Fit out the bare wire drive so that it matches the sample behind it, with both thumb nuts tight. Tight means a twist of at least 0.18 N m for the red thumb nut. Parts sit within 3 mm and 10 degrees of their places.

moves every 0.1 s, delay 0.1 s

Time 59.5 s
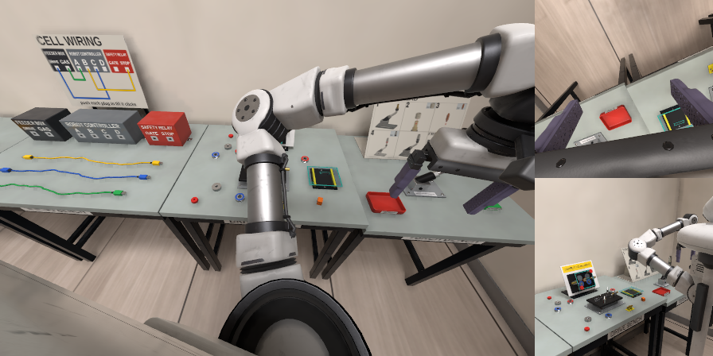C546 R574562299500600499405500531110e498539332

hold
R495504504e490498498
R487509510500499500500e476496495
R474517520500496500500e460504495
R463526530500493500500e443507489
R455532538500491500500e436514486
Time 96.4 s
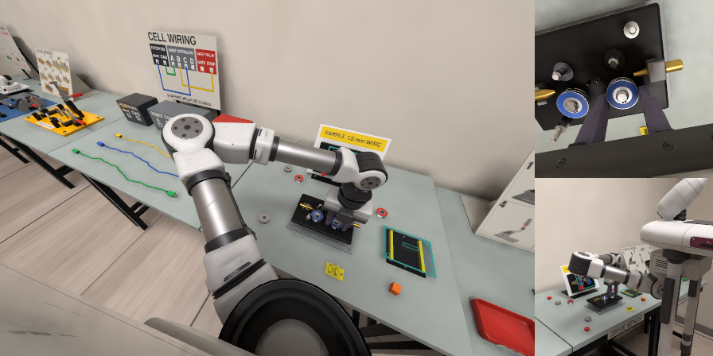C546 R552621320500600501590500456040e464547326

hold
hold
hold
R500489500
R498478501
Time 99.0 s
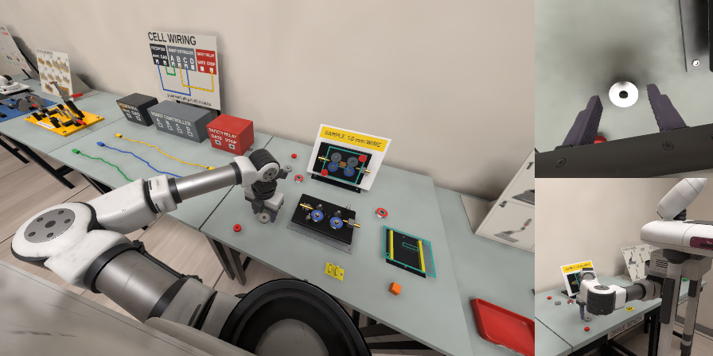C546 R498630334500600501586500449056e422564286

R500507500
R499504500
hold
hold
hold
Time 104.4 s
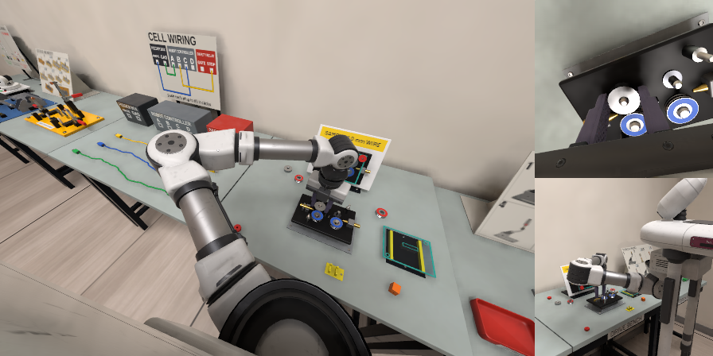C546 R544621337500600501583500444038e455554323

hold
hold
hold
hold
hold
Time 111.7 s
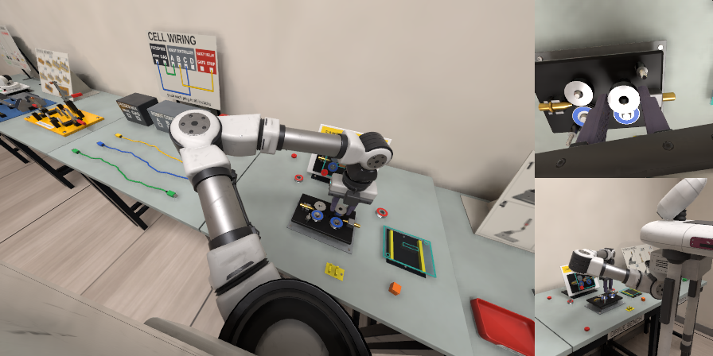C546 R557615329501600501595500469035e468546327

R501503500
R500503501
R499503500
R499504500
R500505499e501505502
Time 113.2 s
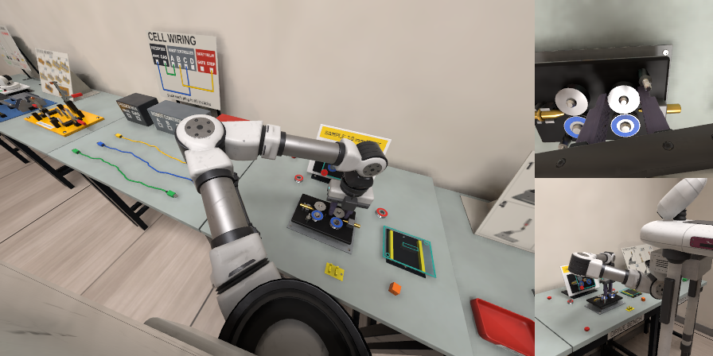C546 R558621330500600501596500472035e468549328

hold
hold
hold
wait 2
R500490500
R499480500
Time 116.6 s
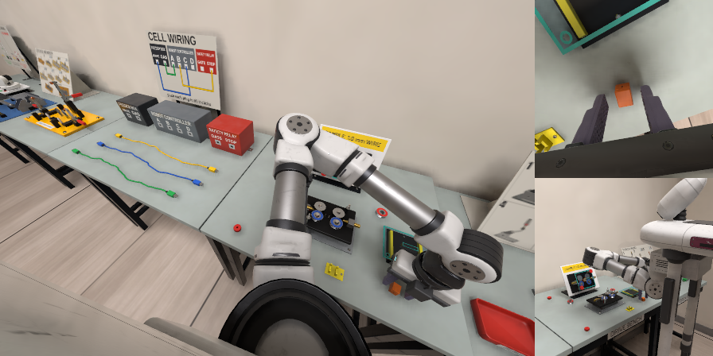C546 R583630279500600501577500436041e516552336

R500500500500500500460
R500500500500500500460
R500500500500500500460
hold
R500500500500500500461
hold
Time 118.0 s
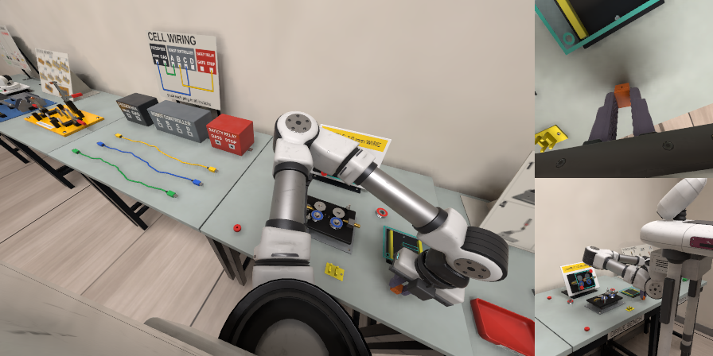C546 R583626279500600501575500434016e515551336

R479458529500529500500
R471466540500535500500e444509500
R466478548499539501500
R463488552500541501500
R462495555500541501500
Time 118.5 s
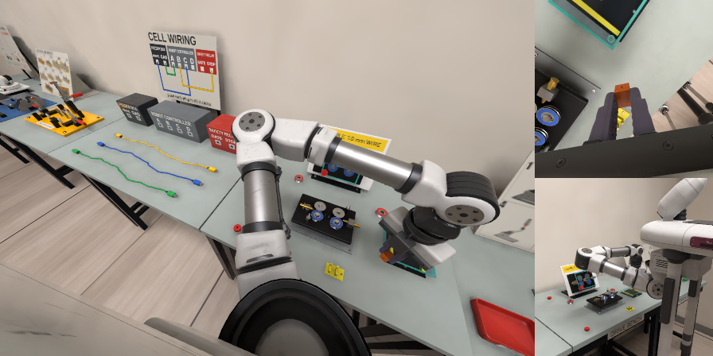C546 R572608295501600500533500406016e492551336

R461498557501540500500
R462500554500536501500
R464502548500530501500e458506482
R472507536501521501500e469498484
R480510525501514500500
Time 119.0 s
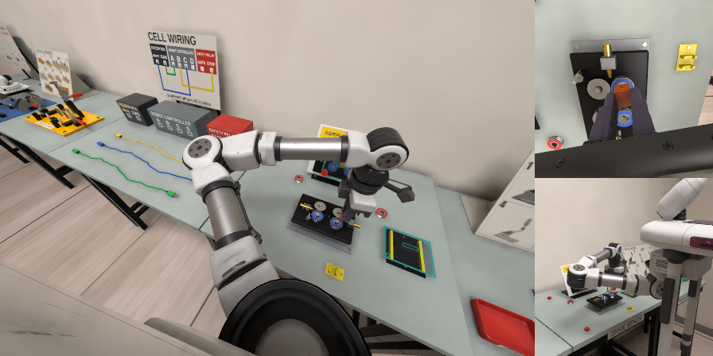C546 R554607322501600499469499405016e465562330

R490514513500508500500
R495516505500504500500
R499511501
hold
R500500500500500500500
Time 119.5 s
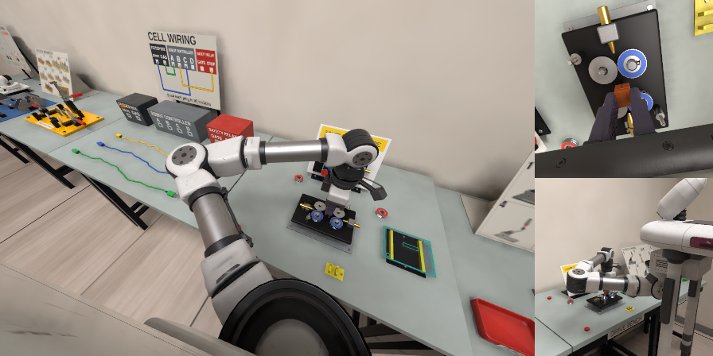C546 R549613329500600500456500410016e459565327

hold
R500501500
R500503500
R500505500
R499506500
R499506500
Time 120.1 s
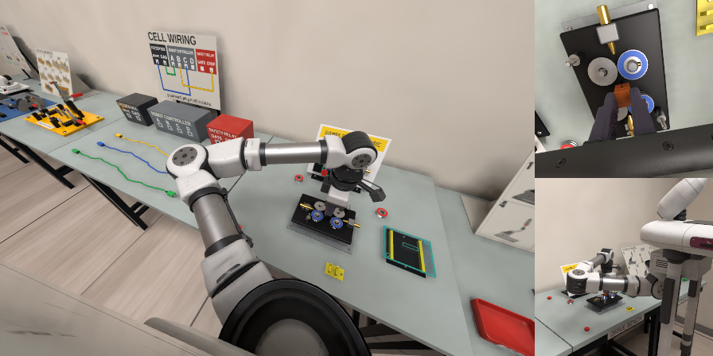C546 R549614329501600500456500410016e459565327

R499506500
R500506500
R500506500
R500508500
R500510499
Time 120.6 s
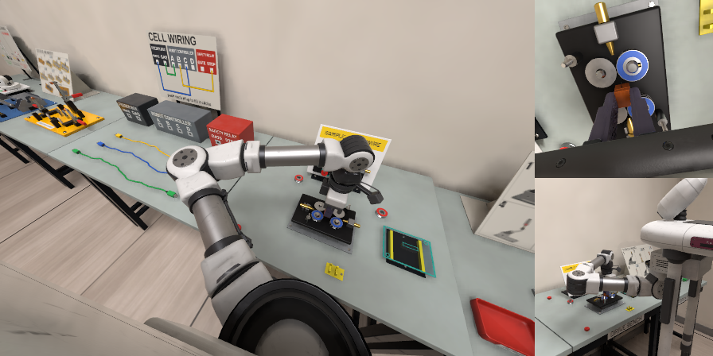C545 R549616329501600500456500410016e459566327

R500512499
hold
hold
R500506499
R500500499
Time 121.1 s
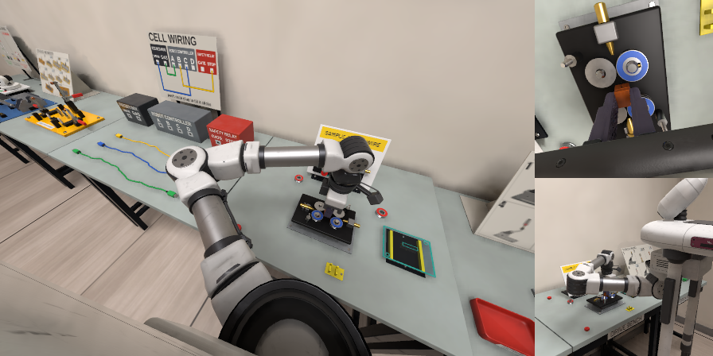C545 R549616329501600501456501410016e459566327

R500494499
R499490499
R499491499
hold
hold
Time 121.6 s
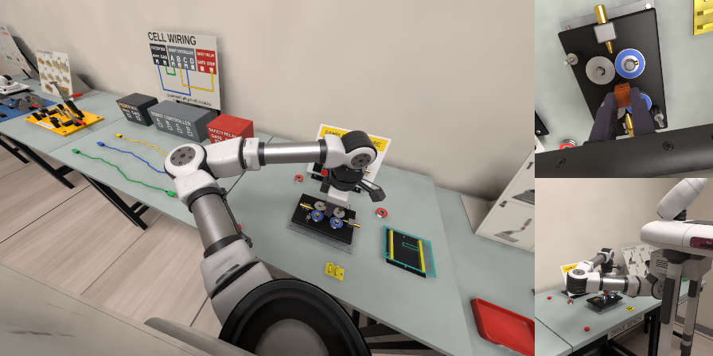C546 R548613329501600500456500410016e458565327

hold
hold
hold
R501501501
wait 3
R500501501
R501502501500501500500
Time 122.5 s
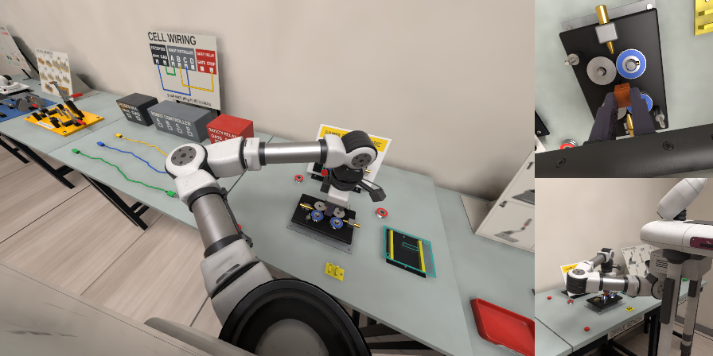C546 R548614329500600500456500410016e459565327

R501503501
R501504501
R501504501
R501505500
R500505500
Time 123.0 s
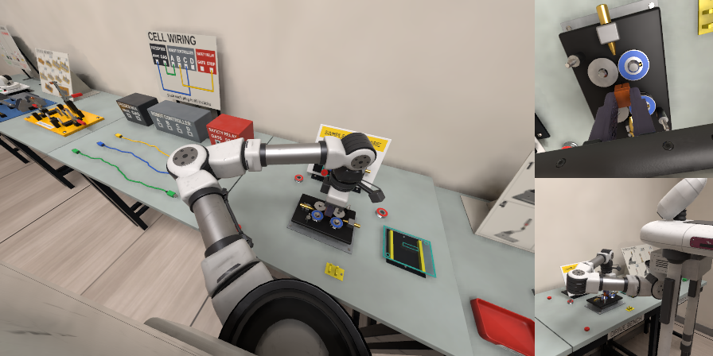C546 R549615329500600500455500411016e459565327

R499505500
R500505500
R500507499
R500507499
R500505499
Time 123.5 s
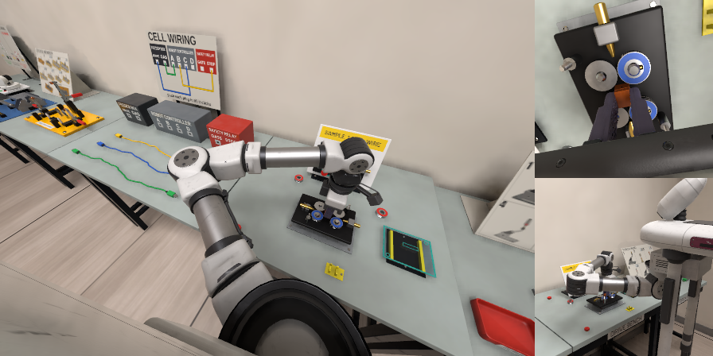C546 R549618329501600500455500411016e459567327

R500503499
hold
hold
R500502499500500500514
R500502499500500500506
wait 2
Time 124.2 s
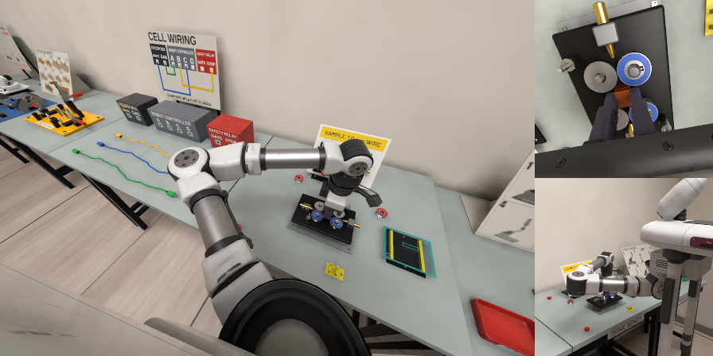C546 R549619329501600500455501411016e459567327

hold
hold
R500499500
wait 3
R500491500
R501483500
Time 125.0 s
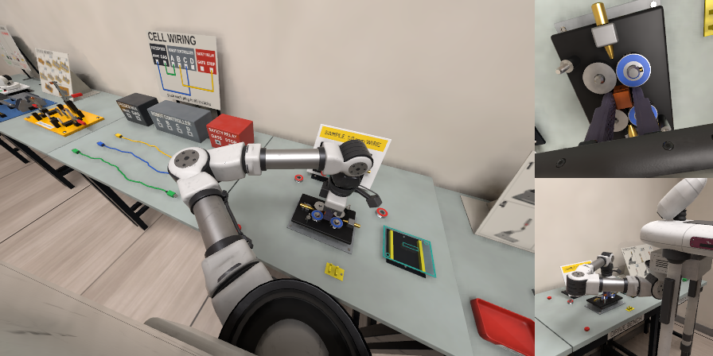C546 R549619329501600500455500411022e459567327

R507483497
R516489493500500500511
R531494487
R546497481
R558499477
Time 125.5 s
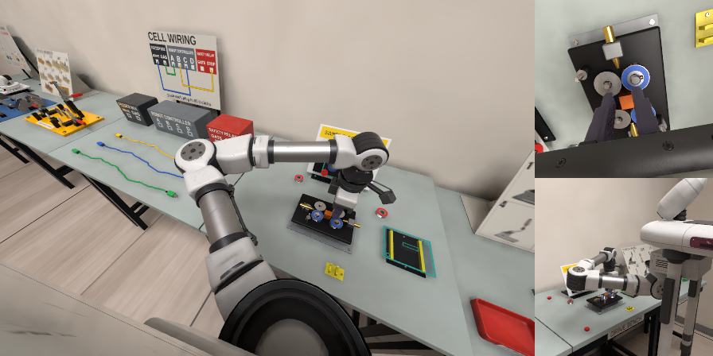C546 R555613326501600500455500411025e466563330

R564501475e570494520
R564504474500499500500e570500516
R562508473e569501510
R558512474
R553516477
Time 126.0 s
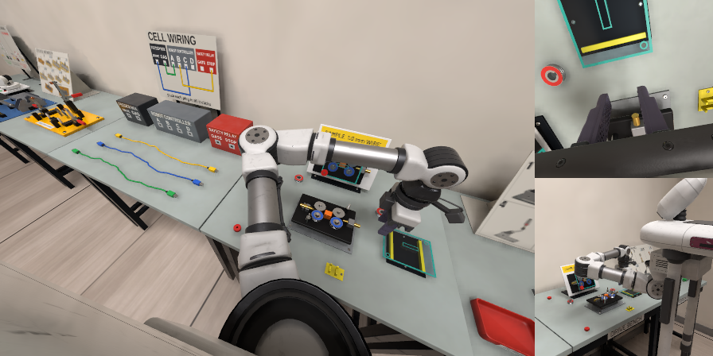C546 R586614313500600500456500410033e500561338

R540517484
R527516490
R513510496
R505504499
hold
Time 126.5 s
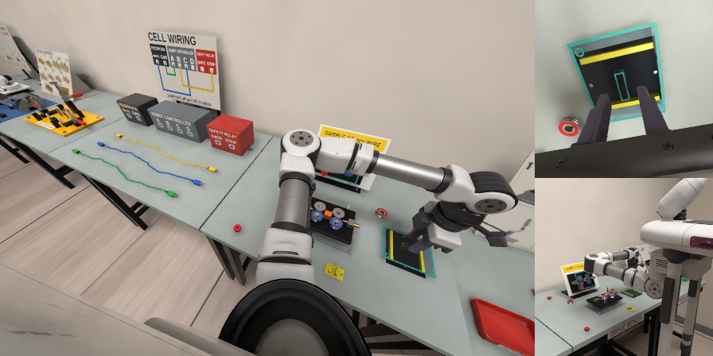C546 R604622305500600500456500410033e520563337

hold
R502507499
R503514498
R503517498
R501515499
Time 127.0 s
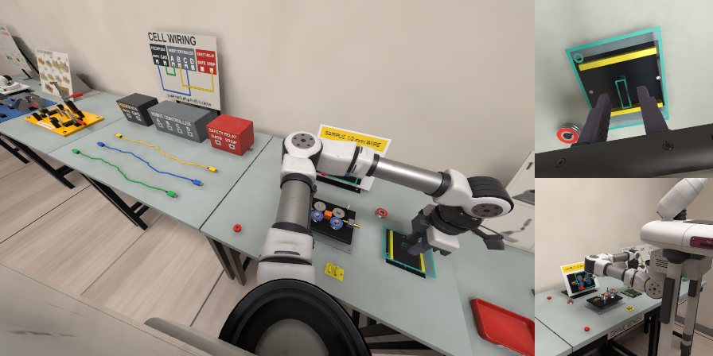C546 R605625304500600500456500410033e521564337

R500510500
R499506500
hold
hold
R500500501500500500466
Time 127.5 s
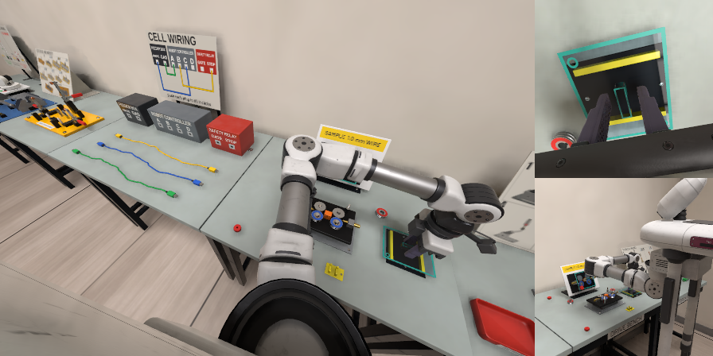C546 R605629304500600500456500410033e521567337

hold
hold
hold
hold
hold
hold
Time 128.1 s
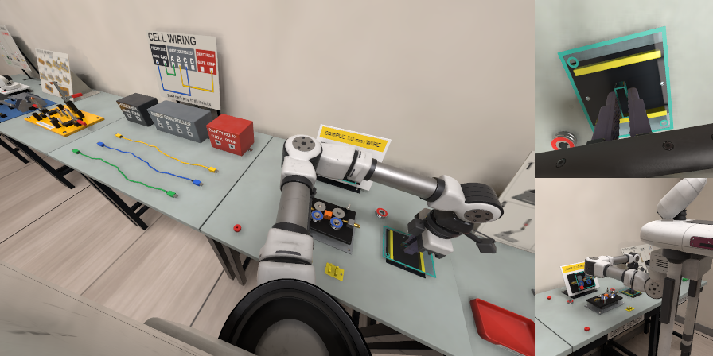C546 R605629304500600500456500410011e521567337

hold
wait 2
R500489500
R499477501
R493461503
R484452506
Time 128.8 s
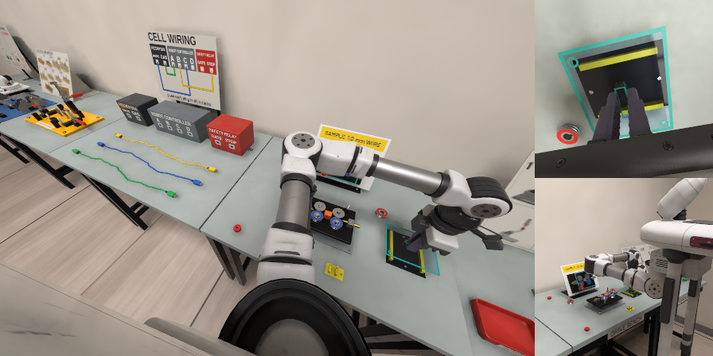C546 R605623305500600500456500410011e521564337

R469453512
R455461519e451488501
R445474525
R440484527
R436494526
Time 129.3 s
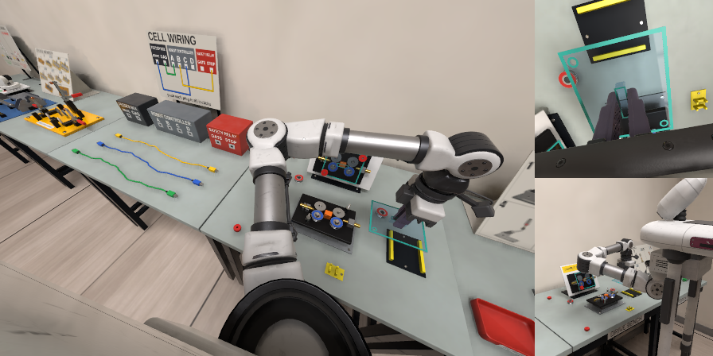C546 R585603314501600500456501410011e502556338

R435500525
R437504524e431506480
R443504522e439496475
R456506518e454496478
R471508512e470502485
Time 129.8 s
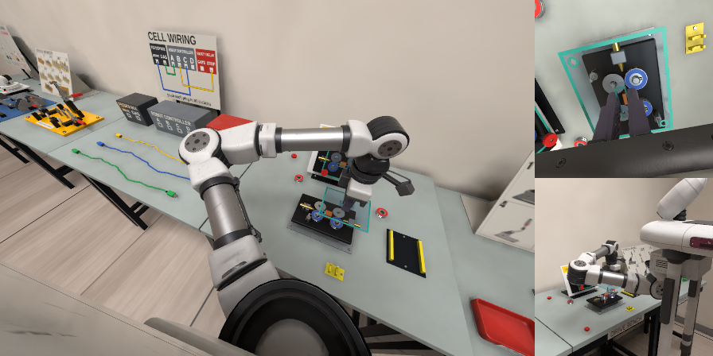C546 R554604326501600500456500410011e467558330

R486513507
R495515503
R499510500
hold
hold
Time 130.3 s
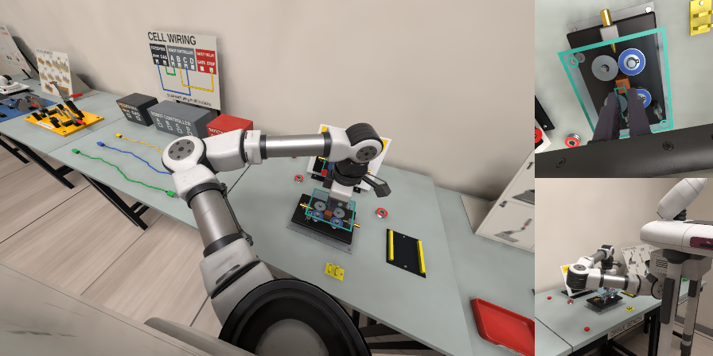C546 R549609329500600500456500410011e459560326

hold
R500501501
R500503501500501500500
R501504501
R501503500
R500502500
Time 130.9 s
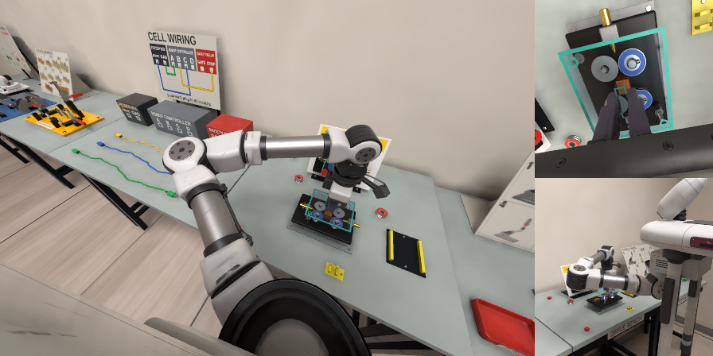C546 R549610329500600500455500411011e459560327

R500502500
R500502500
R500503499
R500504499
R500505499
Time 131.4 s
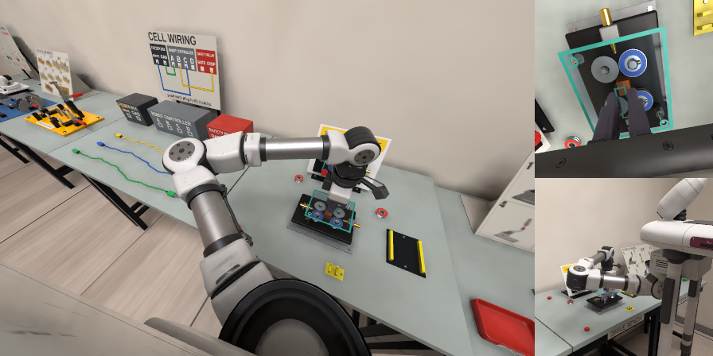C546 R549611329501600501456501410011e459561326

R500506500
R500507500
R501508500
R501507500
R501504500
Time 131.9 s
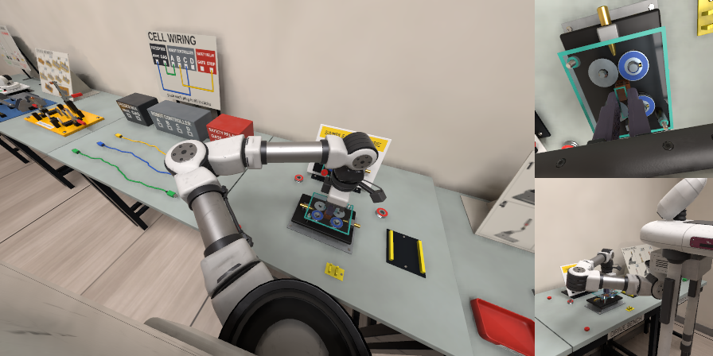C546 R549615329500600500455500410011e459562327

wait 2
R501502499499500500514
R501502499500500500509
hold
R500502500
hold
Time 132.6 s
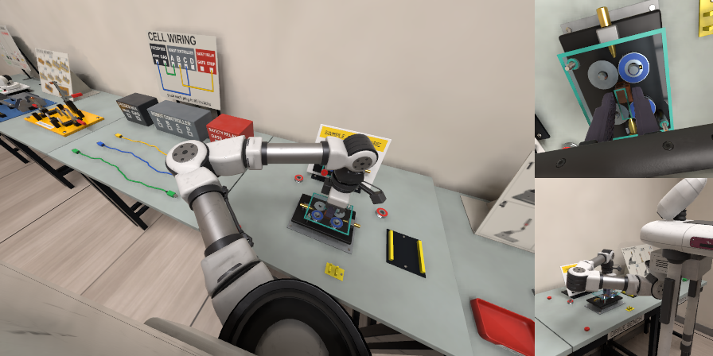C546 R550615329500600500455500410020e460563327

hold
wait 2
R500491501
R499481501
R494480500
R485486498500500500526
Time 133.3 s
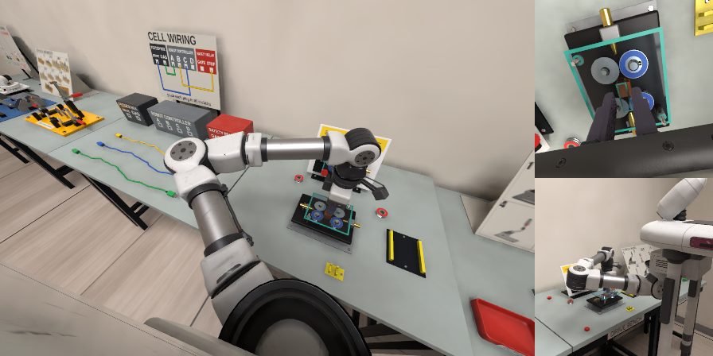C546 R549611329500600500455500410020e460561327

R467491497499499500500
R449494495499498500500
R436497494500497500500
R431498494500496500500e442503440
R428501494500495500500e447497430
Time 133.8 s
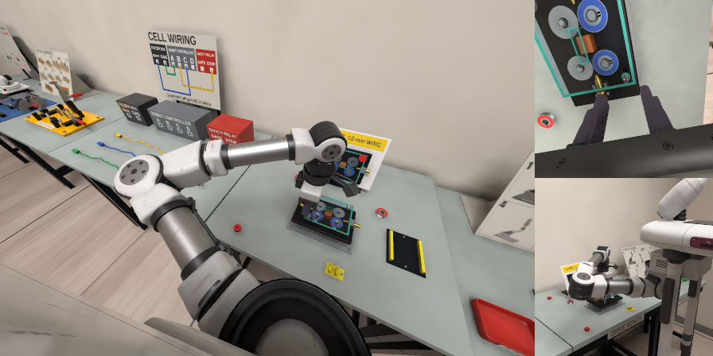C546 R527607328501600500458500409045e442562314

R428504494500495500500
R428511495500496501500
R430519497500496501500e471508427
R438530498499496501500e479505434
R448538499e487513449
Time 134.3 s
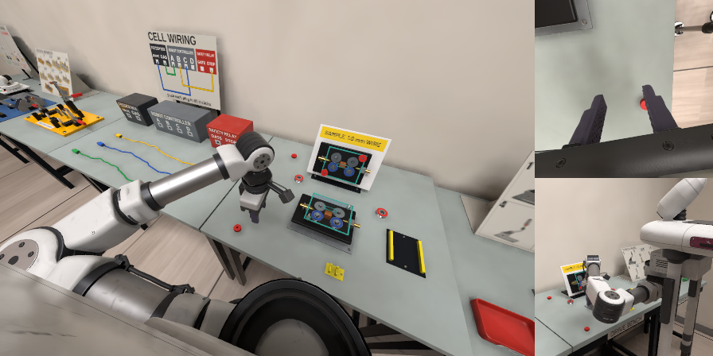C546 R491613326501600500466501406046e418566277

R464536500500498500500
R477526499
R489514499
R496505500
hold
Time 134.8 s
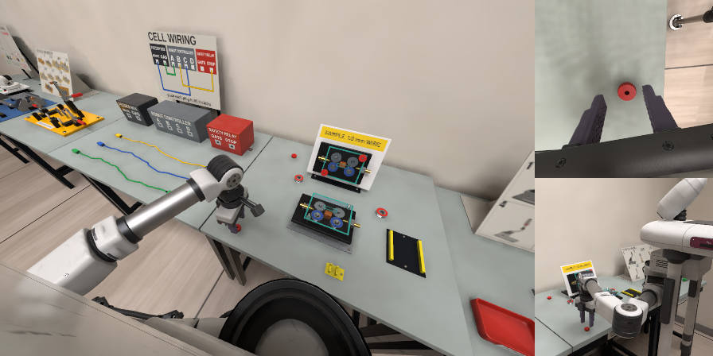C546 R477626326501600500468500405046e414572260

hold
R498506498
R497513497
R497515498
R499513500
R499508500
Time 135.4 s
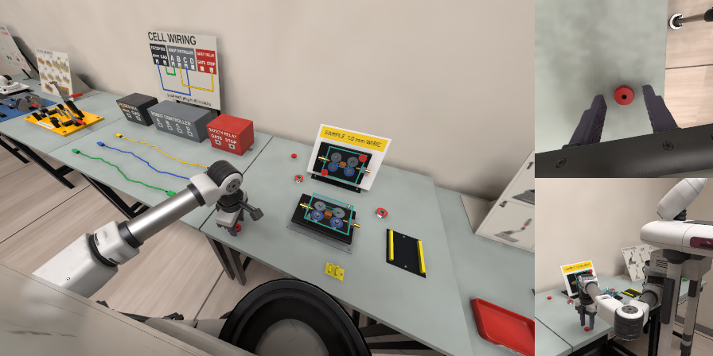C546 R476630325501600500468500405046e414574259

R500504500
R499501500
hold
R500500500500500500460
R500500500500500500460
R500500500500500500460
hold
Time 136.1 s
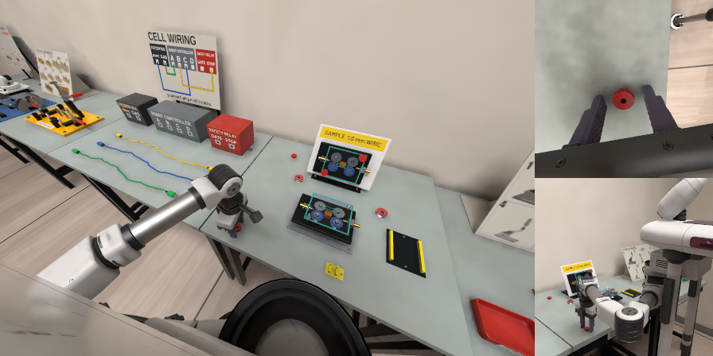C546 R476632325501600500468500405046e414575258

hold
hold
hold
R500500500500500500460
R500500500500500500471
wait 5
R500489500
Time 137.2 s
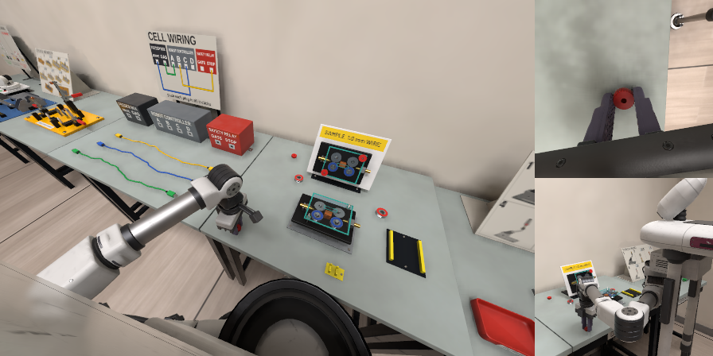C546 R476632325501600500468500405024e414575258

R502475500500497500500
R508458501500484500500
R517449502500470500500
R531452503500457500500
R544462502499450500500
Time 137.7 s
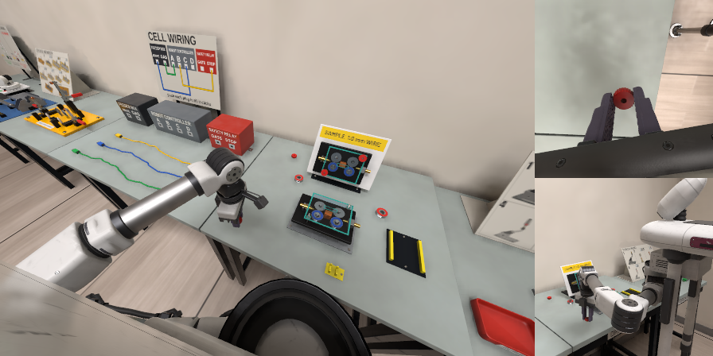C546 R479617326501600501488501401024e415566262

R553476501499446500500
R555486500500446499500
R558493500500446499500
R560496501500446499500
R563498503500448499500e537482557
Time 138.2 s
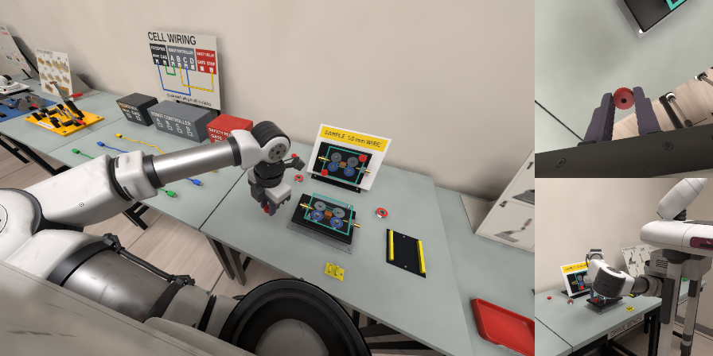C546 R504605325500600500572500431024e425544282

R562500503501454499500e535510564
R551503501500467499500e531520556
R536505500500479500500e525508536
R518509499500490500500e514503517
R506512500
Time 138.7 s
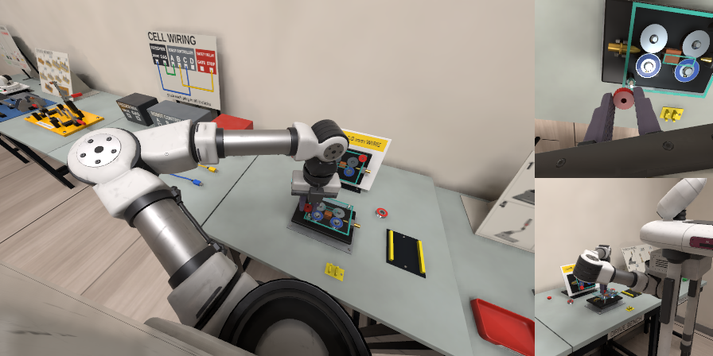C546 R531606325500600500600500492024e442543308

R500510500
hold
hold
hold
R499502500
